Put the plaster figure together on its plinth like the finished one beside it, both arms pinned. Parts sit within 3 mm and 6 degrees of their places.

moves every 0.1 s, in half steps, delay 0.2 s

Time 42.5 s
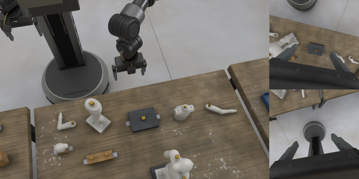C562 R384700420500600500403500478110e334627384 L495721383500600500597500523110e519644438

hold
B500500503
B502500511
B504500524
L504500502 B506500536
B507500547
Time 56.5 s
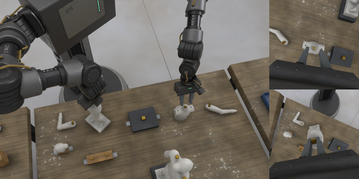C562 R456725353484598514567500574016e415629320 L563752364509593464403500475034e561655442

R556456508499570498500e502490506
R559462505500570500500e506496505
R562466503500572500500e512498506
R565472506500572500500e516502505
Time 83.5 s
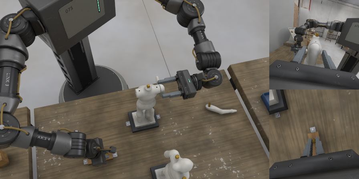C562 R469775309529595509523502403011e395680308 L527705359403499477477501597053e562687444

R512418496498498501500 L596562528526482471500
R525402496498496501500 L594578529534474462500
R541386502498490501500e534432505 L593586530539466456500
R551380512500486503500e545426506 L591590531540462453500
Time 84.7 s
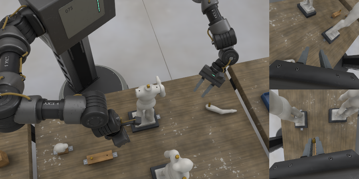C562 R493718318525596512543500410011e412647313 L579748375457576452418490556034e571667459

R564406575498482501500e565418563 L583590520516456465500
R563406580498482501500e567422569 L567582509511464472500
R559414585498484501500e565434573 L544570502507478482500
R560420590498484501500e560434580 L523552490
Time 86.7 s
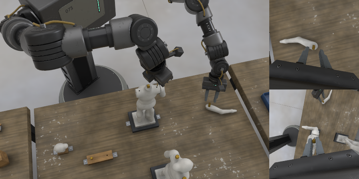C562 R522687358520597514563499423011e445619344 L601775378502590456403512521034e569681455

R499512498
R500512500
R500512500
R500512500
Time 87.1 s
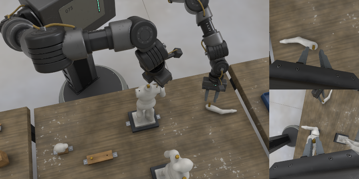C562 R522689358520597514564498423011e445621343 L601775378502590456403512521034e569681455

R500514500
R500514500
R500514500
R500512500
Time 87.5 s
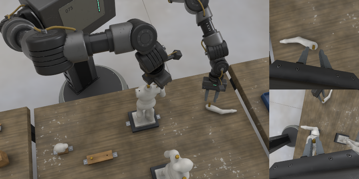C562 R522692358520597514563498423011e445622342 L601775378502590456403512521034e569681455

R500512500
R501512502
R501512502
R500512500
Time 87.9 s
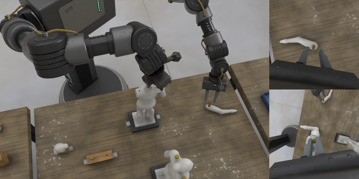C562 R522694358520597514563498423011e445624341 L601775378502590456403512521034e569681455

R500512500
R500508500
hold
hold
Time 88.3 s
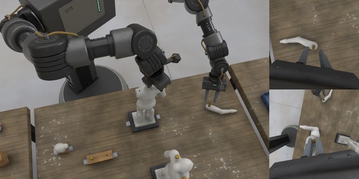C562 R522696358520597514563498423011e446625340 L601775378502590456403512521034e569681455

R502500499
hold
hold
hold
R500500500500500500520 L504516492500498500500
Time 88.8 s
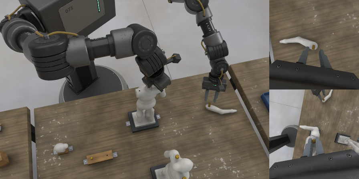C562 R522696358520597514563498423011e446625340 L601775378502590456403512521034e569681455

L506532485500498500493
L504540482
L504534485502500499486
L502522489
L501512494499500498480
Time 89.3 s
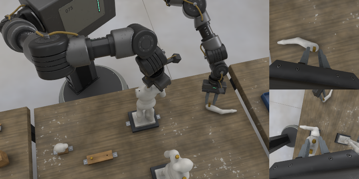C562 R523696358520597514563498423031e446625340 L602779376502590456403512520027e566686451

hold
hold
hold
R500498500 L500498500
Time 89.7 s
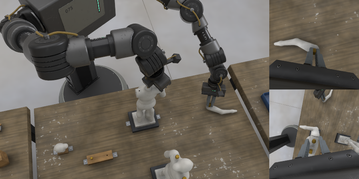C562 R522696358520597514563498423031e446625340 L602782374502590456403513521010e564689449

R496484498 L498482501
R489468496499498498500 L491458502500498503500
R478452497499486496500 L466426505496494515500
R466450501501470492528 L438406511496490531500
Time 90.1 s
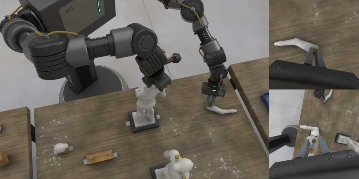C562 R522694357520597514563498423031e446624341 L602781374502590456403512520010e564688449

R458460507502448483500 L411402515493488550500
R454478512502430476500 L395410517491484562500
R454498515499420468500 L386420515490482570500
R456510518498418464500e426518445 L384422515491482572500
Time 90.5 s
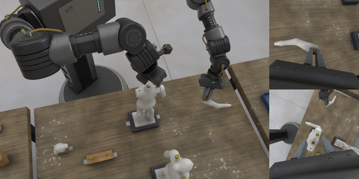C562 R517686358523596518576494436048e438620338 L592766376489588453401495515010e570676459

R458518521498418461500 L380424520493484573500
R463522520499420458500 L378426521493486573500
R467526522500424453500 L377428520493488573500
R471530522499426448500 L379430519493490573500
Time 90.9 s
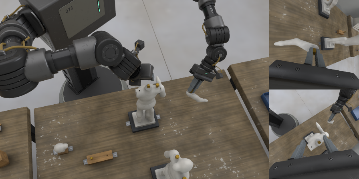C562 R509687361531590531595473484059e424623327 L570751380458573446412452504010e575676473

R473534520495430444500 L379430519494494572500
R474534519493434440500e444560459 L380430520494496572500
R476534521492438436500e445562464 L378430521494502572500
R477534520492442433500 L381432522496506571500
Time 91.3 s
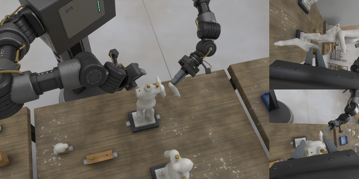C562 R502694366541577549572440534059e412634318 L544736384431541440448414501010e576686487

R480536520490446430500 L388436521496510561500
R483536518487452427500 L400444520498510547500e484552515
R487536520484458422500 L419454516497508530500
R487534520483466420500 L444466512499504516500
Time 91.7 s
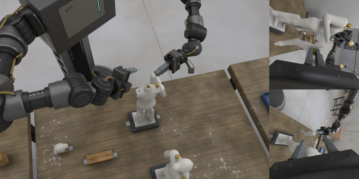C562 R498701370551560562522422558059e402647311 L522723388419507442488401504010e573700494

R490534520480472417500e462586489 L470480507
R492534519479478418500e464584492 Le500500503
R494538519473486418500e470588497 Le500500500
R496538518471496419500e474592502
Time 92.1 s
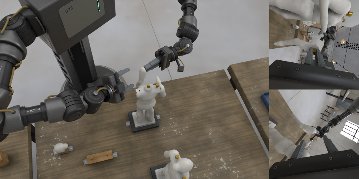C562 R496707374563538568468433567059e394663308 L512718390417499444498400504010e571704496

R500538520468504421500
R502536519466510425500
R510536523466514435500
R518534527473516450500
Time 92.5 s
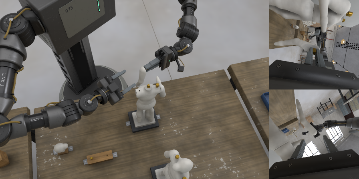C562 R496714377575515564441473576059e389680308 L512718390417499444498400504010e571704496

R526524528483512470500
R529514526492506486500
R520504517498502494500
hold
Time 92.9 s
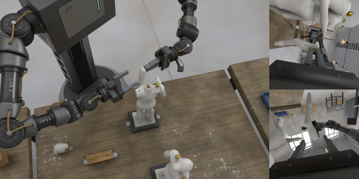C562 R499720382583502556444504583059e391696311 L512718390417499444498400504010e571704496

R501498502
hold
hold
R521498512e530496500
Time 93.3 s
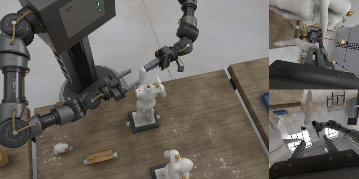C562 R501721383583501555445505583059e394699312 L512718390417499444498400504010e571704496

R541496524500498500494
R548496531
R540498527498498501487
R524500519
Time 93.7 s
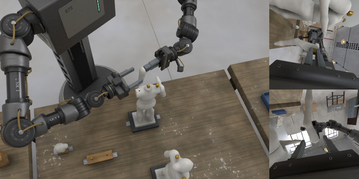C562 R506720386583501556444505583059e399698312 L512718390417499444498400504010e571704496

R513498510500500500500
hold
hold
hold
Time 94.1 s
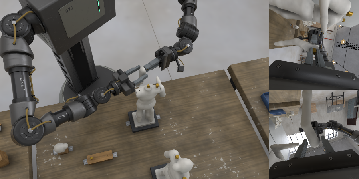C562 R511720389583501556444505582046e406700313 L512718390417499444498400504010e571704496

R500500500500500500476
hold
hold
hold
L500500500498500501520
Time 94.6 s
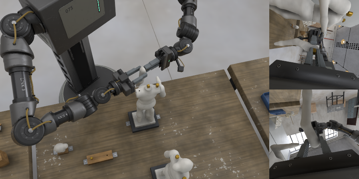C562 R511720389583501556444505583034e406700313 L512718390417499444498400504010e571704496

hold
hold
L498498501499500498500
hold
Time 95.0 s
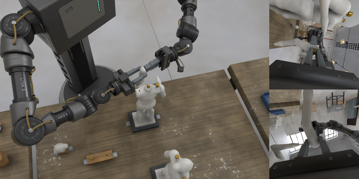C562 R511720389583501556444505583034e406700313 L512718390417499444499400504011e571705496

hold
L505500504
L514500509
L526500518
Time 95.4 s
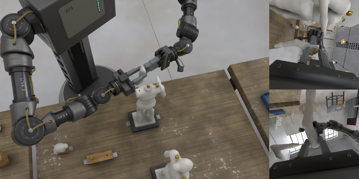C562 R511720389583501556444505583033e406700313 L512718390417499444498400505030e571704496

L534500525
L534500525
L530498520
L520498513
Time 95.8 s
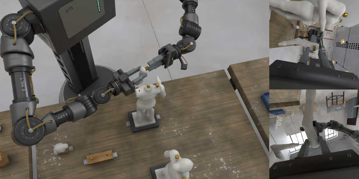C562 R511720389583501556444505583033e406700313 L516718393417499444498400505030e572703499

hold
L501500502
hold
hold
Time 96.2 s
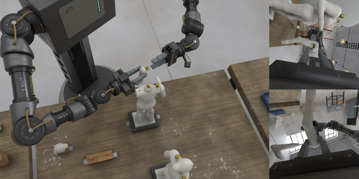C562 R511720389583501556444505583033e406700313 L521718396417499444498400505030e572702502

R491496484500502500500 L512494513
R478492464500506500500 L526488528
R458490434500514500500 L548476547
R444486412499524498500 L561468561
R437480393499530498500e386472488 L569464568
R437472390499532498500e388466494 L563466563
